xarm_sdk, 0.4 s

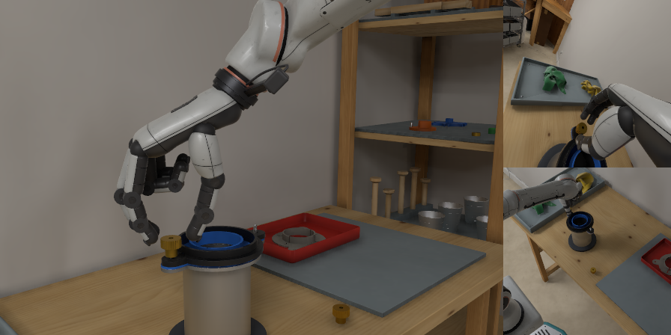R 592 228 200, 3 2 -100, 57 82 4, 35, tips 21 38 176, 34 94 178, 9 94 178, -14 57 94, -30 55 84. Base. Camera 27 574 404, 74 -64 -18, -65 -76 0
arm.set_servo_cartesian([592.0, 227.9, 199.7, 177.8, 0.9, 145.1])
arm.set_gripper_position(220)
arm.move_thumb(21.1, 37.7, 176.2)
arm.move_index(33.9, 94.2, 177.6)
arm.move_middle(8.8, 94.3, 177.9)
arm.move_ring(-14.0, 57.0, 93.7)
arm.move_little(-30.2, 55.2, 84.4)
base.move(0.0, 0.0, 0.0)

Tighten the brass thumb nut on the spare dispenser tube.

arm.set_servo_cartesian([592.8, 228.5, 193.6, 177.4, -0.1, 182.3])
arm.move_thumb(21.2, 37.1, 176.5)
arm.move_middle(8.5, 94.6, 177.3)
arm.move_ring(-14.1, 57.0, 93.6)
arm.move_little(-29.8, 55.1, 84.4)
base.move(0.1, -0.1, 0.0)
